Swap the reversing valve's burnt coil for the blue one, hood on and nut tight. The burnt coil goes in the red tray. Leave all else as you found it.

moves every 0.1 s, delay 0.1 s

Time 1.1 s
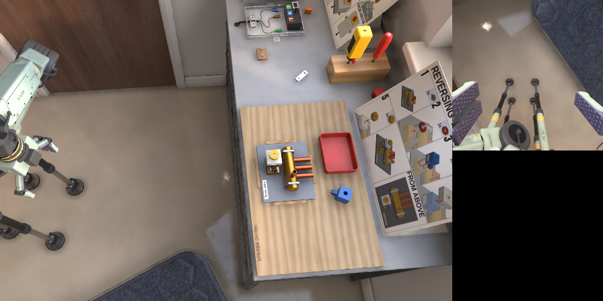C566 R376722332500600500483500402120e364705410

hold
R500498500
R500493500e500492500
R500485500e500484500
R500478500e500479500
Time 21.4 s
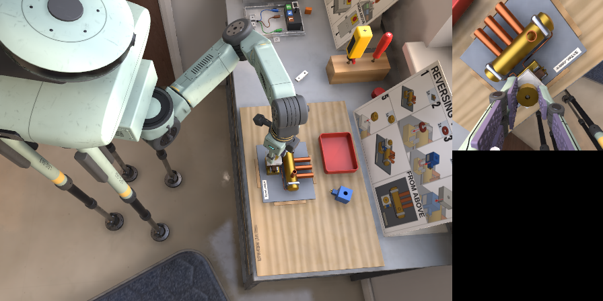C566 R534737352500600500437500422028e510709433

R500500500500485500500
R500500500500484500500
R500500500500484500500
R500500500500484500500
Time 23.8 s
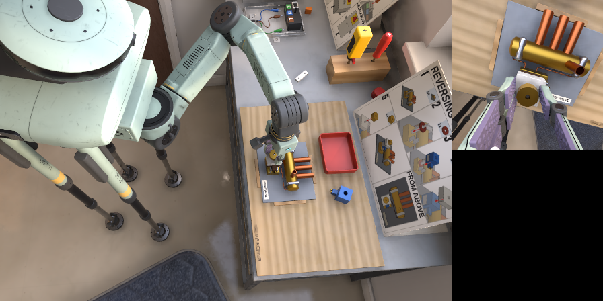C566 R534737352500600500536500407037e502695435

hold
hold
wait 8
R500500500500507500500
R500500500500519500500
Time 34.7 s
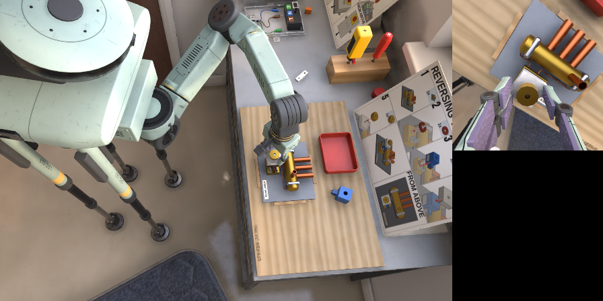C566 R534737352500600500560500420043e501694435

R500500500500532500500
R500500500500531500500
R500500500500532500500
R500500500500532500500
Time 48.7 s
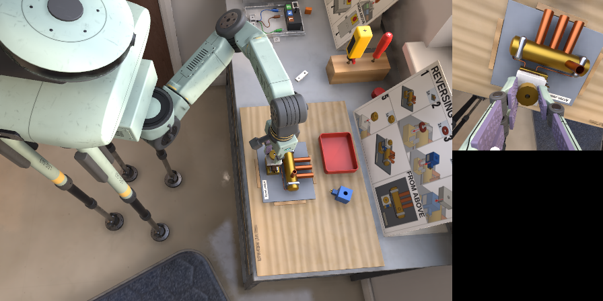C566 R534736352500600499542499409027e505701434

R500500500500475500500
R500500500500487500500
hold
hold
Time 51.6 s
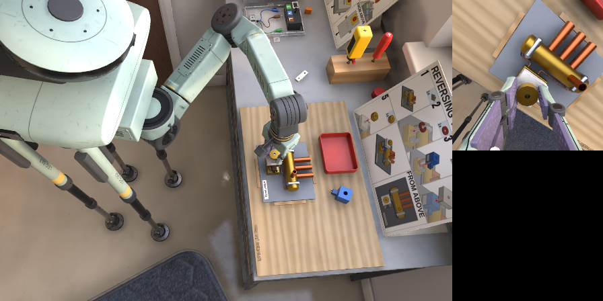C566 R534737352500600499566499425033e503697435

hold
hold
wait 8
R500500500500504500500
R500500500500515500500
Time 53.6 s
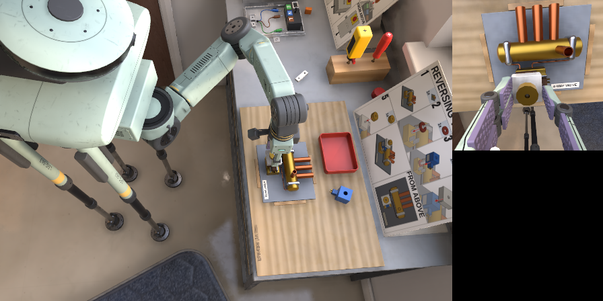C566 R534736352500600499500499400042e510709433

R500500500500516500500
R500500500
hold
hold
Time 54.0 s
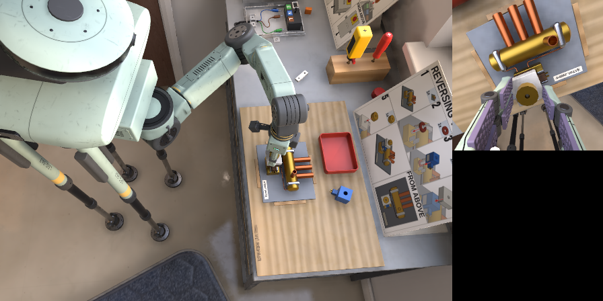C566 R534736352500600499468499405042e512713432

hold
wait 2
R500500500500500500460
R500500500500500500460
R500500500500500500460
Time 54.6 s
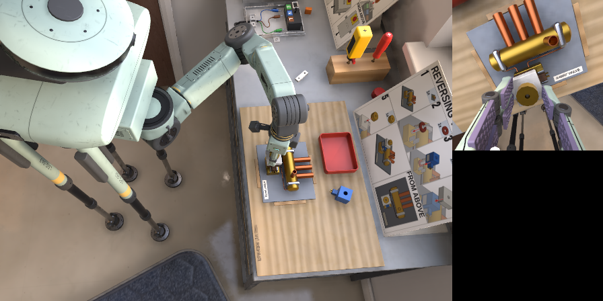C566 R534736352499600499469499405038e512713432

hold
hold
hold
hold
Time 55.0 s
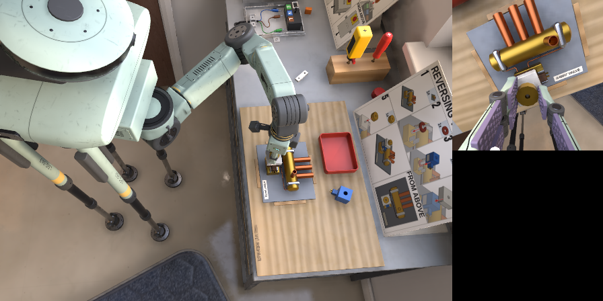C566 R534736352499600499469499405028e512713432

hold
hold
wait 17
R499500500500497500500
R499500500500485500500
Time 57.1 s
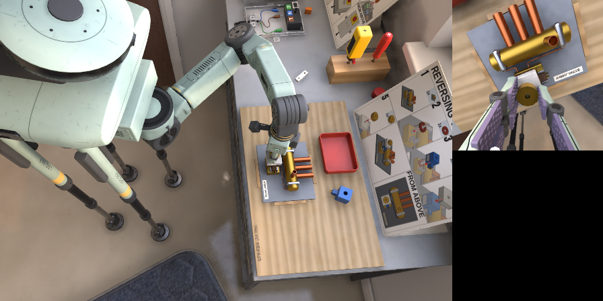C566 R534736352499600499469499405027e512713432

R500500500500474500500
R500500500500468500500
R500500500500468500500
R500500500500468500500
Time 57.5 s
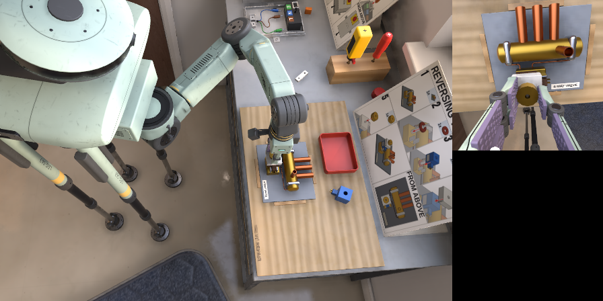C566 R534736352500600499500499400027e509709433

R500500500500467500500
R500500500500467500500
R500500500500468500500
R500500500500472500500
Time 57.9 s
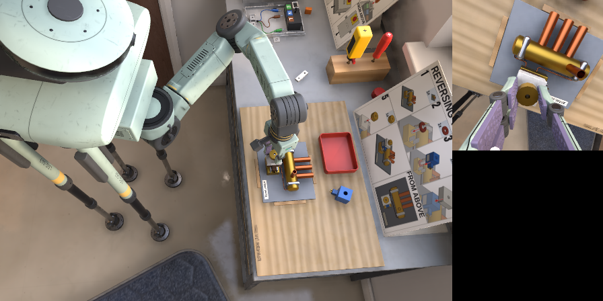C566 R534736352500600499549499413027e506702435

R500500500500483500500
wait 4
R500499500
hold
R500500500
hold
hold
hold
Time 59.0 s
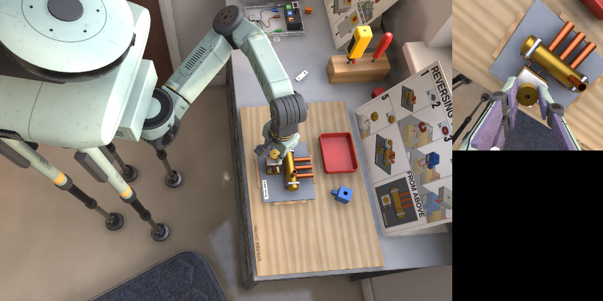C566 R534736352501600499566499425027e504699435

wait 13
R500500500500500500515
hold
hold
hold
hold
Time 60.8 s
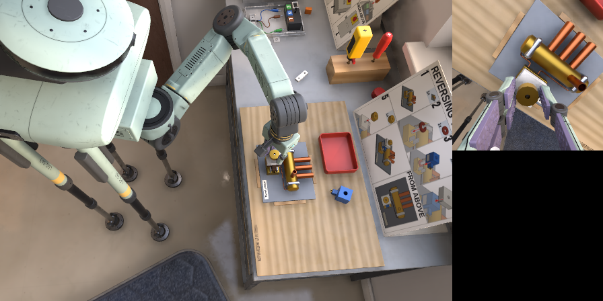C566 R534736352501600499566499425038e504699435

hold
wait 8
R500500500500504500500
R500500500500515500500
R500500500500526500500
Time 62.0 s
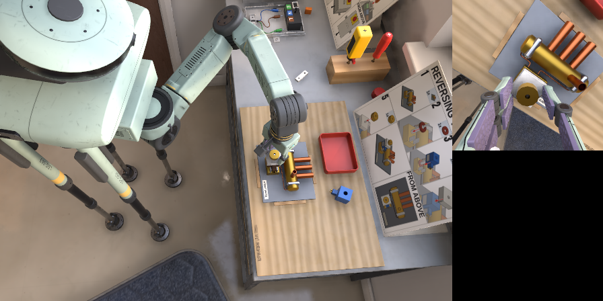C566 R534736352501600499565499424042e504699435

R500500500500532500500
R500500500500533500500
R500500500500532500500
R500500500500532500500
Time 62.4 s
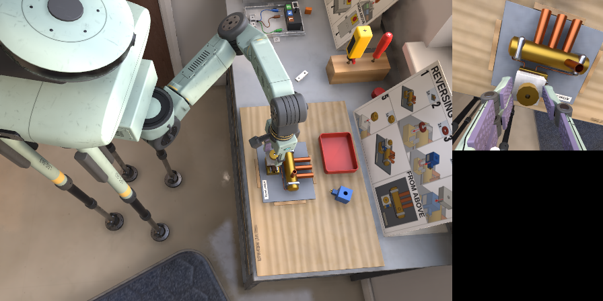C566 R534736352500600499528499404042e507705434

R500500500500532500500
R500501499500533500500
R500500499500528500500
R499500500501516500500
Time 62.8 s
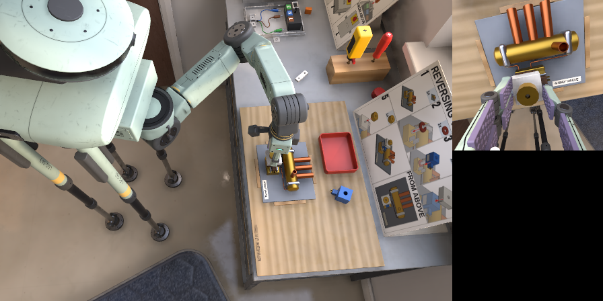C566 R534736352500600498488498401042e511712432

hold
hold
R500500500500500500500
hold
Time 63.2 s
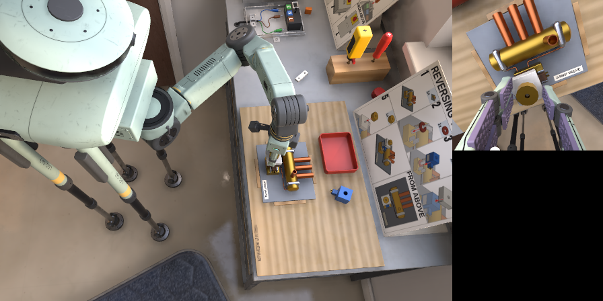C566 R534736352500600499468499405042e513714432

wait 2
R500500500500500500460
R500500500500500500460
R500500500500500500460
hold
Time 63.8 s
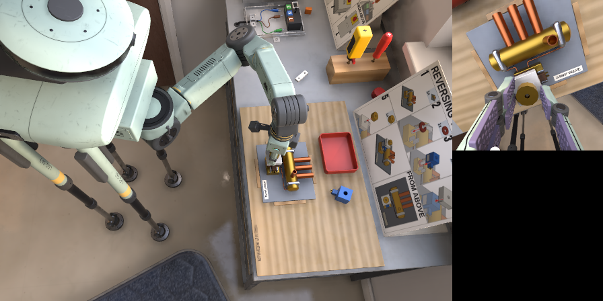C566 R534736352500600499468499405036e513714432

hold
hold
hold
hold
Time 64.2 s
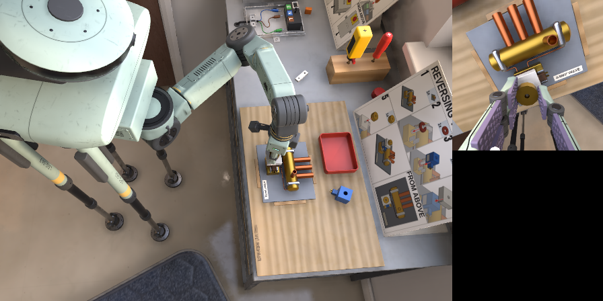C566 R534736352500600499468499405027e513714432

hold
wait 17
R500500500500496500500
R500500500500484500500
R500500500500473500500
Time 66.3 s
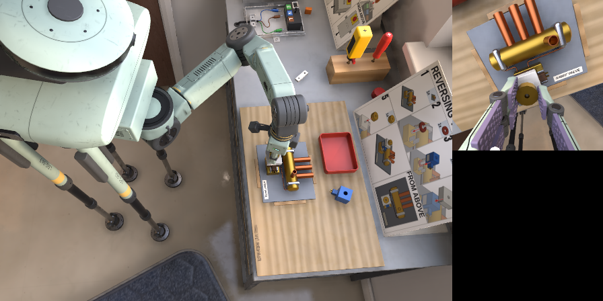C566 R534736352500600499469499405027e513714432

R501500500500468500500
R501500500500468500500
R501500500500468500500
R500500500500468500500
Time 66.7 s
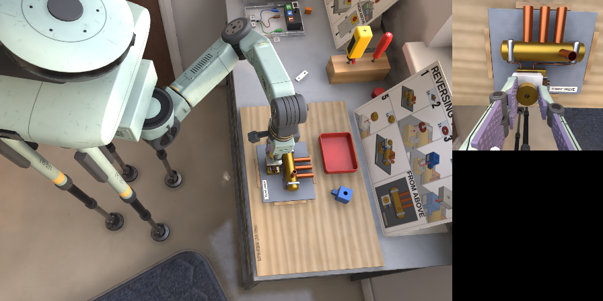C566 R534736352500600499516499401027e510708433

R500500500500467500500
R500500500500468500500
R500500500500472500500
R500500500500484500500
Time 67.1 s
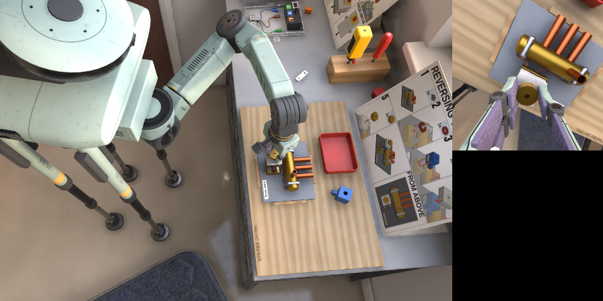C566 R534736352500600499554499416027e506702434

R500500500500494500500
hold
hold
hold
hold
R500499500
hold
hold
R500500500
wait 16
R500500500500500500516
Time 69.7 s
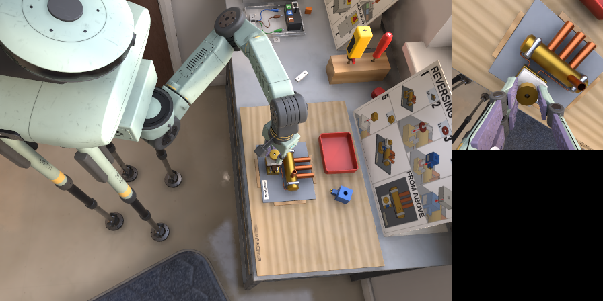C566 R534736352500600499566499425027e505700435

hold
hold
hold
hold
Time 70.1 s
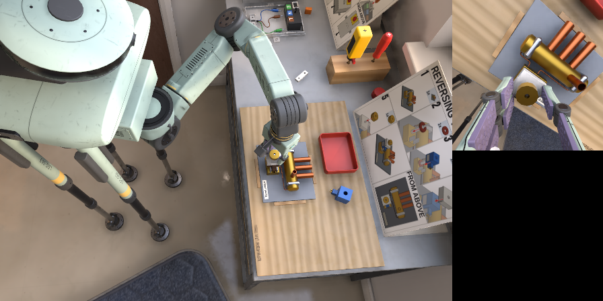C566 R534736352500600499566499425043e505700435

hold
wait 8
R500500500500507500500
R500500500500519500500
R500500500500529500500
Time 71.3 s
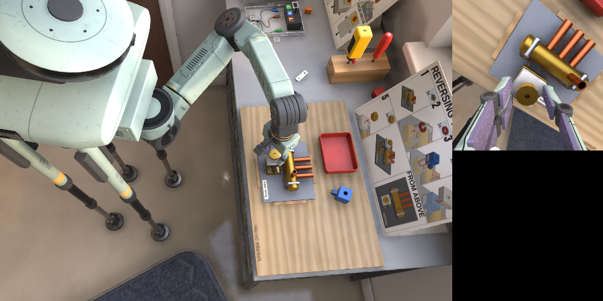C566 R534736352500600499561499421043e505701435

R500500500500532500500
R500500500500532500500
R500500500500531500500
R500500500500532500500
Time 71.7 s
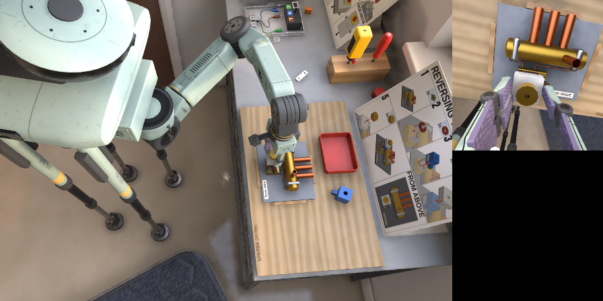C566 R534736352500600499525499403043e509707434

R500501500500533500500
R500501500500532500500
R500500500501525500500
R500500500501513500500
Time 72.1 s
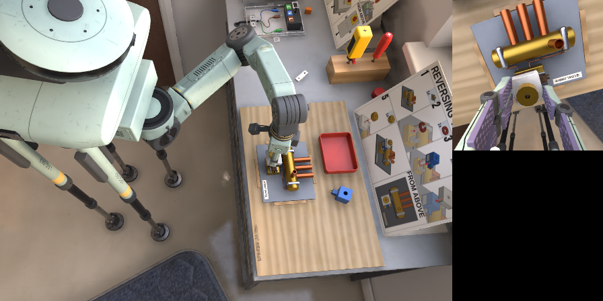C566 R534736352499600498474498403043e512714432

hold
hold
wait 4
R500500500499500500460
R500500500499500500460
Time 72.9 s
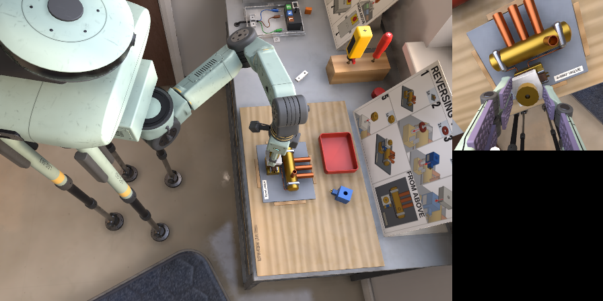C566 R534736352499600499468499405043e513715431

R500500500500500500460
R500500500500500500461
hold
hold
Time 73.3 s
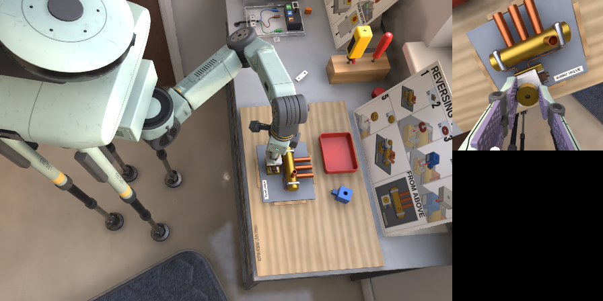C566 R534736352499600499468499405029e513715431

hold
hold
hold
hold
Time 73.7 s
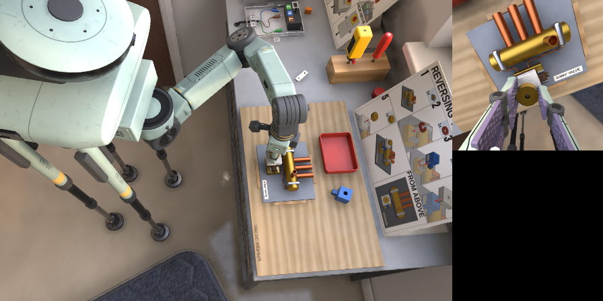C566 R534736352499600499468499405027e513716431

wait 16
R500500500500493500500
R500500500500480500500
R500500500500471500500
R500500500500468500500
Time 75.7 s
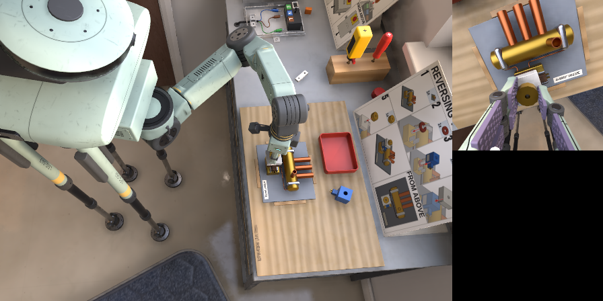C566 R534736352499600499480499402027e512714432

R500500500500468500500
R500500500500468500500
R500500500501468500500
R500500500501468500500
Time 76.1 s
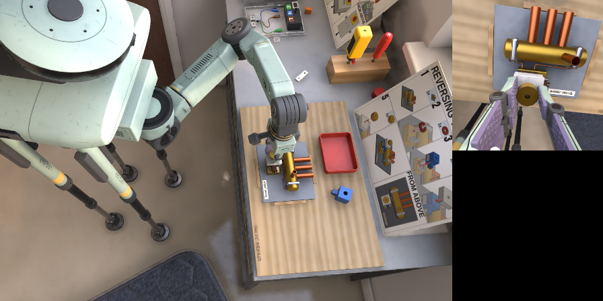C566 R534736352500600499526499403027e509708434

R500500500500468500500
R500500501500475500500
R500500500500488500500
hold
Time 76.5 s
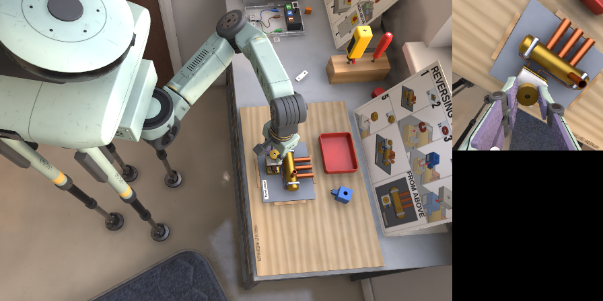C566 R534736352501600499564499423027e506702435

hold
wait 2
R500499500e496494501
hold
R500500500
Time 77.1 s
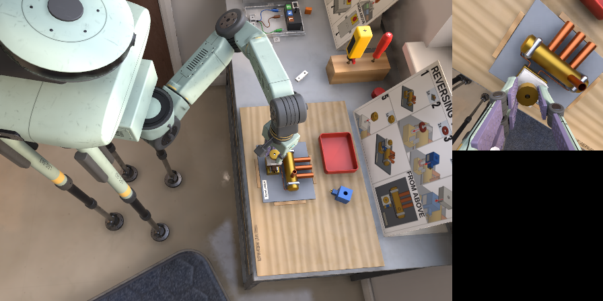C566 R534736352501600499566499425027e505701435

hold
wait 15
R500500500500500500515
hold
hold
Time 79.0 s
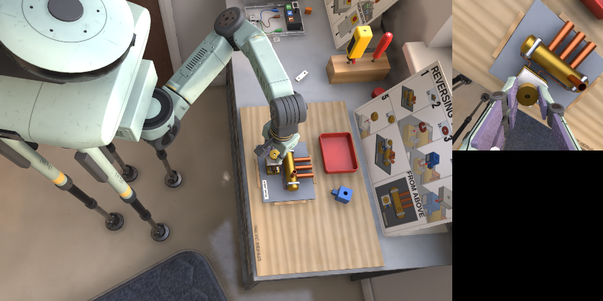C566 R534736352501600499566499425029e504700435

hold
hold
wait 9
R500500500500500500460
R500500500500500500460
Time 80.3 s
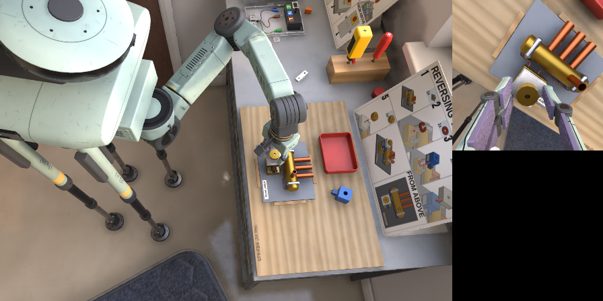C566 R534736352501600499566499425042e504700435

R500500500500500500460
R500500500500500500461
hold
hold
